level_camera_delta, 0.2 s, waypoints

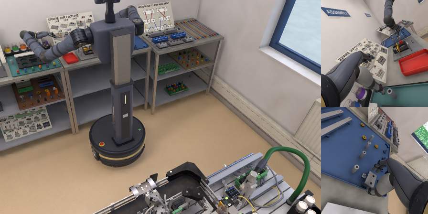R -368 1196 2240, 0 100 0, 90 0 44, 58, tips 15 10 124, 24 83 125, 6 83 125, -10 40 66, -21 39 59. L -852 1105 2038, 33 86 38, -56 50 -66, 96, tips 15 12 123, 21 -106 124, 4 -106 125, -13 -107 122, -28 -104 102. Base. Camera 1247, 5 65 76, 100 -8 0

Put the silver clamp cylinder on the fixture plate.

R498508500500500500501t500500500i500500500m500500500r500500500l501500499 B500500500
